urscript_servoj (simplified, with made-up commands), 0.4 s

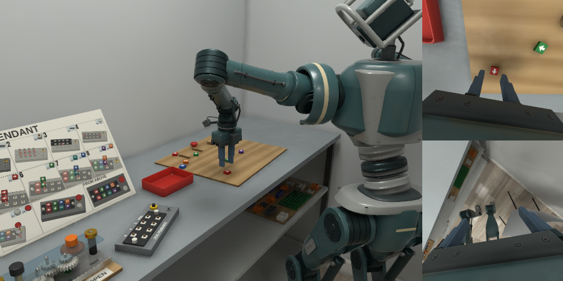R joints 74 52 -55 125 95 -114 71, 358 -212 205, 0 0 -100, 0 -100 0, 110. L joints 31 111 -59 132 -94 58 61, 245 425 57, 0 0 -100, 56 -83 0, 35. Torso joints 380. Base. Camera -919 695 549, 93 -17 -33, -18 -98 0
right: servoj([1.2964, 0.9122, -0.9652, 2.1783, 1.6532, -1.9830, 1.2319])
right: rq_move(0)
left: servoj([0.5402, 1.9443, -1.0362, 2.3057, -1.6344, 1.0164, 1.0691])
left: rq_move(173)
set_torso([0.380])
set_base([0.000, 0.000, 0.0000])

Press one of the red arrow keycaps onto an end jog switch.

left: servoj([0.5142, 1.8897, -1.0493, 2.2896, -1.6989, 1.0043, 1.1300])
